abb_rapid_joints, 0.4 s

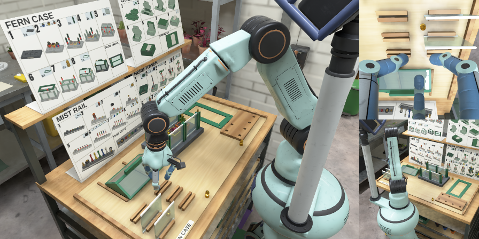R joints -44 24 104 -5 49 -11, 353 331 157, 1 -1 -100, 53 85 -1, 39, tips 0 -28 146, 24 14 147, -24 14 146. Torso joints 321. Base. Camera -25 793 810, 44 -69 -57, -84 -54 0
MoveAbsJ [-43.9,24.1,104.0,-4.7,49.5,-11.3], vmax, fine, tool0;
g_MoveTo 39.3;
Set_thumb [0.0,-27.9,146.3];
Set_index [24.0,13.9,146.5];
Set_middle [-23.7,13.6,146.3];
Set_torso [321.5];
Set_base [0.0,0.0,0.0];

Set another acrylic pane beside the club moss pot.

MoveAbsJ [-49.5,30.2,97.7,-3.7,49.9,-7.3], vmax, fine, tool0;
g_MoveTo 39.7;
Set_thumb [0.0,-28.0,146.3];
Set_index [23.7,13.7,145.9];
Set_middle [-23.8,13.6,146.3];
Set_base [0.0,-0.1,0.0];
